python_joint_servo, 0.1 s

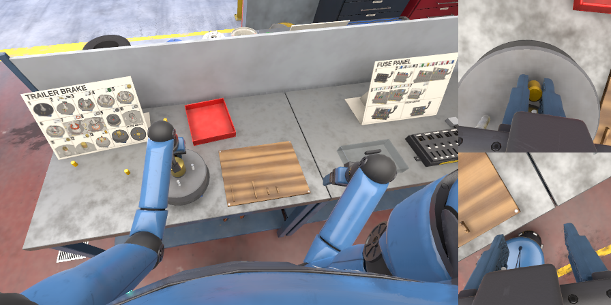R joints 43 -6 130 7 -109 -21, 345 -431 167, 26 -9 -96, -34 -94 0, 69. L joints -13 17 94 -3 -96 12, 577 114 128, 26 -1 -96, -1 -100 0, 17. Torso joints 808. Base. Camera 100 -12 850, 53 -9 -84, -17 -99 0
right.servo_j([0.759, -0.106, 2.262, 0.120, -1.896, -0.362])
right.gripper.move(0.069)
left.servo_j([-0.225, 0.291, 1.646, -0.054, -1.676, 0.204])
left.gripper.move(0.017)
torso.move(0.808)
base.move(0.000, 0.000, 0.000)

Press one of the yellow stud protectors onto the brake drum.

right.servo_j([0.760, -0.106, 2.261, 0.121, -1.896, -0.363])
left.servo_j([-0.230, 0.295, 1.643, -0.057, -1.679, 0.209])
left.gripper.move(0.006)
